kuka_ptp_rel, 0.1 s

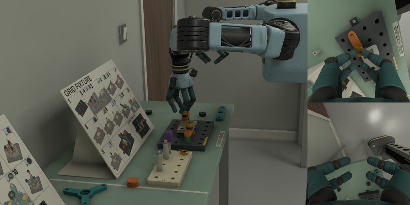R joints 95 92 -92 130 92 -92 -128, 348 -348 150, 0 0 -100, -97 25 0, 30, tips 19 -23 109, 19 23 109, -19 23 109, -19 -22 109. L joints 103 36 -111 115 -86 73 -132, 401 98 92, 0 -1 -100, -88 47 0, 10, tips 19 14 131, 19 -13 131, -19 -14 131, -19 14 131. Torso joints 728. Base. Camera 89 1582 596, 26 -92 -30, -97 -25 -5

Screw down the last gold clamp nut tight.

L: PTP_REL {A1 0.00, A2 -0.40, A3 0.17, A4 -0.47, A5 0.29, A6 0.21, A7 -5.99}
L: GRIP(14.9)
L: SET_index({index_x 0.0, index_y -1.0, index_z 0.0})
